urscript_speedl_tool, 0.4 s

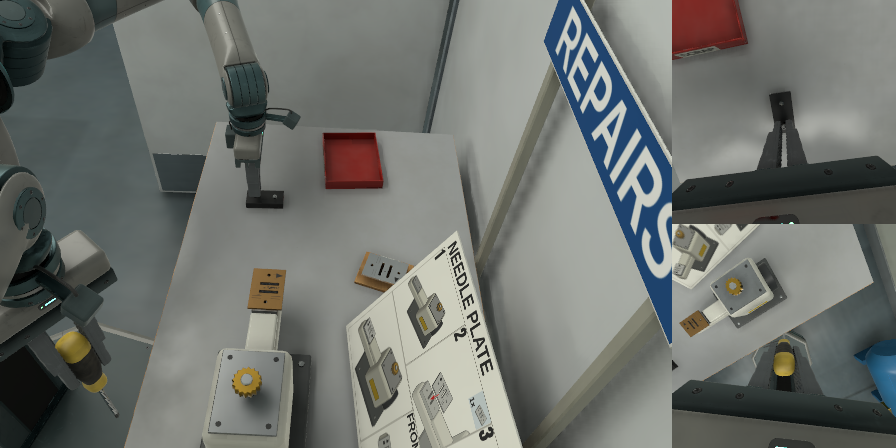R -260 578 286, 0 100 0, -65 0 -76, 29. L -136 831 822, 0 100 0, 2 0 -100, 8. Base. Camera 870, 3 75 66, 100 -4 0

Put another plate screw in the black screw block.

speedl(in_tool([0.000, 0.000, 0.000, 0.00, 0.00, 0.00]), a=5) # right
rq_move(255) # right
speedl(in_tool([0.001, 0.006, 0.000, 0.00, 0.00, 0.00]), a=5) # left
rq_move(244) # left
set_base([0.000, 0.000, 0.000])
